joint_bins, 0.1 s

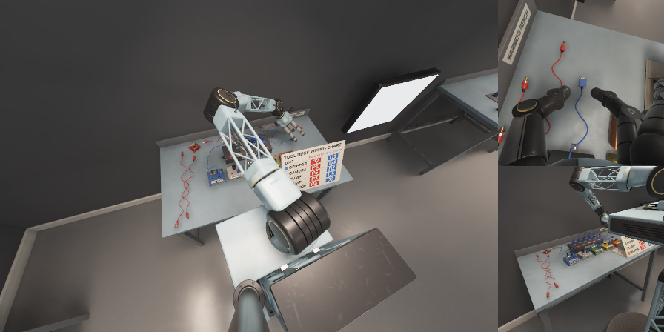R joints -11 81 -58 87 47 29 130, 712 -461 992, -6 -58 -81, -100 -3 9, 35, tips 0 -31 176, 30 124 157, 0 28 178, -30 124 157. Torso joints 753. Camera 3 176 1889, 49 -21 -85, -40 -92 0

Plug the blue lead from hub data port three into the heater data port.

129 136 127 125 130 125 136 59 128 128 128 128 128 128 128 128 128 128 128 128 128
